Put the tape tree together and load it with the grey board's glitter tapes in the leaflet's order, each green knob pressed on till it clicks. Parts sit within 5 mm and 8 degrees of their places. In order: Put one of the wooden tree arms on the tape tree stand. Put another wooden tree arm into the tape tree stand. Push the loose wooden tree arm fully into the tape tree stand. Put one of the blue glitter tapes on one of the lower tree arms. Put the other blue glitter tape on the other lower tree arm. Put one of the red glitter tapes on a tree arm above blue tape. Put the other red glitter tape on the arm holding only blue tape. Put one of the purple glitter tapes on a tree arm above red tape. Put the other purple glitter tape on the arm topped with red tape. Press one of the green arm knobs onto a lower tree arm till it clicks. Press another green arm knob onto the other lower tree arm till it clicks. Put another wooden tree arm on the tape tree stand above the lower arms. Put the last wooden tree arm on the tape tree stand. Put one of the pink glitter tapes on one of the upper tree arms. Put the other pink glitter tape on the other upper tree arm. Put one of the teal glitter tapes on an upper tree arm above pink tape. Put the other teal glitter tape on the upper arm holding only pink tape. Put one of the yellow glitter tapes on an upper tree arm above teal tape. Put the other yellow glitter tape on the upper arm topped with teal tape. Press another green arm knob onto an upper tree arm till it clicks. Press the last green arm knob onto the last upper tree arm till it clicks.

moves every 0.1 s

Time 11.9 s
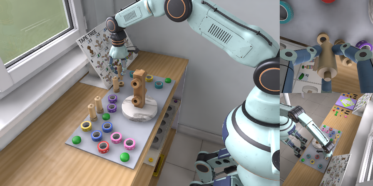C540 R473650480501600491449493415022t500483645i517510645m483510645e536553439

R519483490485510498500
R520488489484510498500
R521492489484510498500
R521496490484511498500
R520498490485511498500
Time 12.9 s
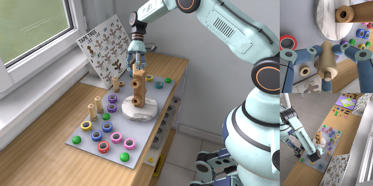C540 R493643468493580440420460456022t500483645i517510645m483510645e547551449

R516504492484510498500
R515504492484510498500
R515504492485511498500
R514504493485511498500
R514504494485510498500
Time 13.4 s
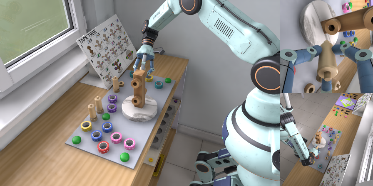C540 R501645463482560422412454485022t500483645i517510645m483510645e552555456

R512504494485510498500
R511505494485510498500
R510505494485510498500
R509504496486510499500
R506502497488508499500
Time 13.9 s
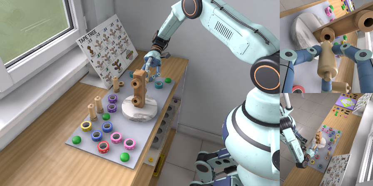C540 R506646460468538413411457514022t500483645i517510645m483510645e556561462

R504501499491506499500
R502501499494504499500
hold
hold
hold
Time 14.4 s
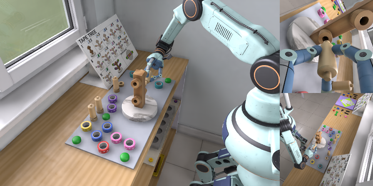C540 R507647459463531412411460523022t500483645i517510645m483510645e557563463

R500502496
R500503492
R499503491
R499503492
R498503493
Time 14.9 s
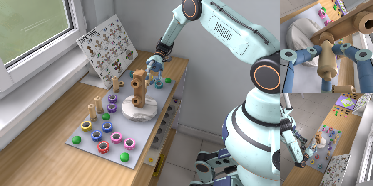C540 R507648456463531412411460523022t500483645i517510645m483510645e556562463

R497502493
R496502492t500528483i464481470m536478469
R496503491
R495504488
R494505485
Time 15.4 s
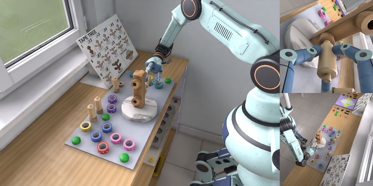C540 R506649453463531412411460523022t500483645i516510644m483510645e555562461

R494505485
R495505487t500527483i465480472
R496504490i466480473m537479469
hold
Rt500528482i467478473m538480470
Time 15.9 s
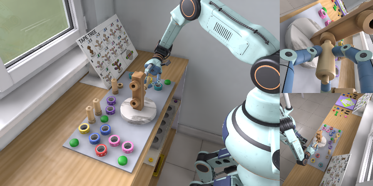C540 R505650450463530412411460523022t500483644i514511644m481509646e554561460

hold
Rt500522488i474482482m530484480
Rt500508497i490493496m512494495
Rt500499500i501500500m499500500
Rt500496500i503501500m498501500
